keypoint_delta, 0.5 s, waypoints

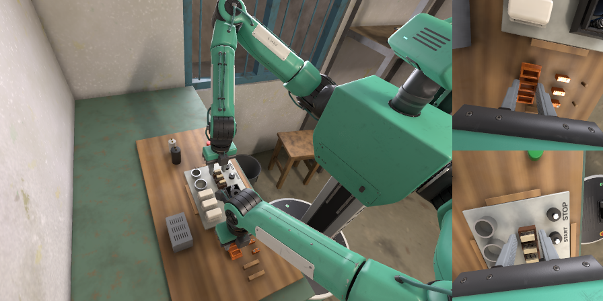R 38 668 544, 0 100 0, 92 0 39, 39. L 92 677 275, 0 100 0, 92 0 40, 30. Base. Camera 725, 8 71 70, 99 -11 0

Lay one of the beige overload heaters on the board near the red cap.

R501499500519500508479501491 L500500500520500508481500492
